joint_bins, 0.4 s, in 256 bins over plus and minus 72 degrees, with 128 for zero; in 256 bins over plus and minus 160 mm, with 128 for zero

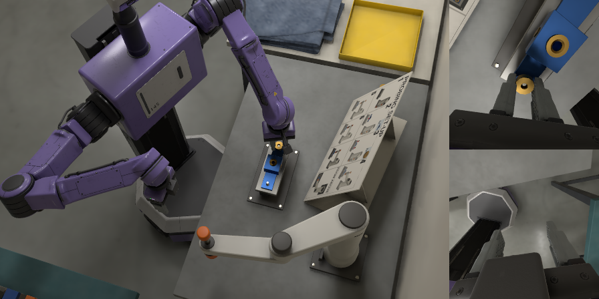R joints 140 68 59 130 -31 -111 69, 369 -240 1050, 0 0 -100, 42 -91 0, 68. L joints 150 -12 11 112 19 -43 157, 454 140 921, -1 0 -100, -68 -73 0, 26. Torso joints 735. Base. Camera 950 -423 2361, -38 27 -89, 73 68 -10

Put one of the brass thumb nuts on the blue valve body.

128 128 128 128 128 128 128 183 123 147 138 128 91 126 67 1 128 128 128 128
